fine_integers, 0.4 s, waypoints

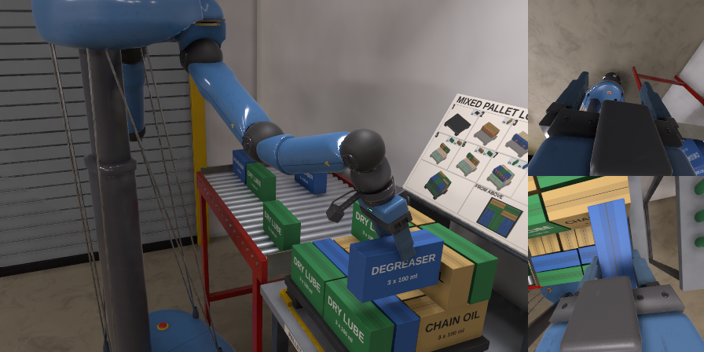R 63 -881 261, 40 -15 -90, -35 -93 0, 55. L 252 657 88, 0 0 -100, 94 -34 0, 94. Base. Camera -655 -1288 687, 63 70 -34, 74 -67 1
6334,-88125,26141,29407,-5393,6622,5485,25153,65705,8816,-25708,-18020,12,9400,0,0,0

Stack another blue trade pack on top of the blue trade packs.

6658,-89213,22292,29393,-5387,6615,4484,25156,65770,8760,-25711,-18022,16,9400,-19,-10,0
